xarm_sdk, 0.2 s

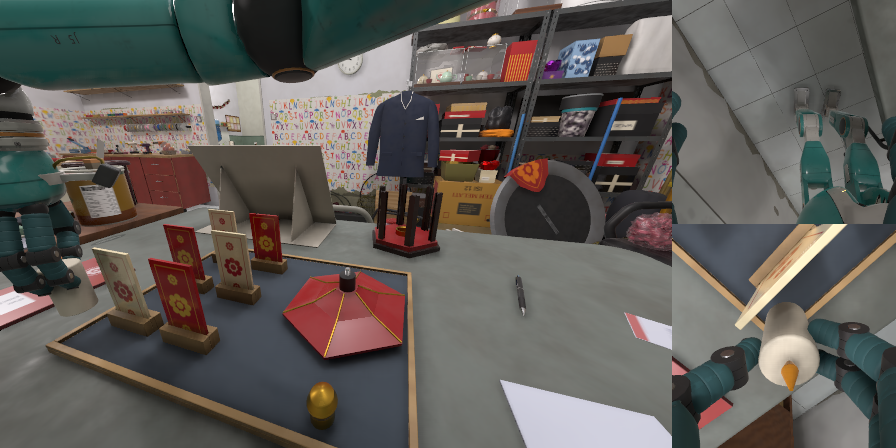R 589 -3 118, 1 1 -100, -97 24 0, 28, tips 0 -21 145, 12 23 146, -12 23 147. L 426 236 332, 0 0 -100, 0 -100 0, 126, tips 0 75 145, 12 -74 147, -12 -74 147. Base. Head -46 20. Camera 168 -67 271, 66 -67 -34, -72 -70 0
right.set_servo_cartesian([589.3, -2.7, 117.8, -179.7, 0.4, -103.7])
right.set_gripper_position(186)
right.move_thumb(0.0, -21.4, 145.1)
right.move_index(11.5, 23.2, 146.5)
right.move_middle(-11.5, 23.2, 146.5)
left.set_servo_cartesian([426.1, 236.2, 332.3, 179.9, 0.0, 0.0])
left.set_gripper_position(850)
left.move_thumb(0.0, 75.1, 145.4)
left.move_index(11.5, -74.1, 146.5)
left.move_middle(-11.5, -74.1, 146.5)
base.move(0.0, 0.0, 0.0)
head.move(-45.8, 19.9)

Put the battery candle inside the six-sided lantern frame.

right.set_servo_cartesian([589.2, -4.1, 171.8, -179.9, 0.3, -103.7])
right.set_gripper_position(85)
right.move_thumb(0.0, -9.0, 140.5)
right.move_index(11.5, 12.4, 143.5)
right.move_middle(-11.5, 12.4, 143.6)
left.set_servo_cartesian([426.1, 236.1, 332.0, 179.9, 0.0, 0.0])
base.move(0.0, -0.1, 0.0)
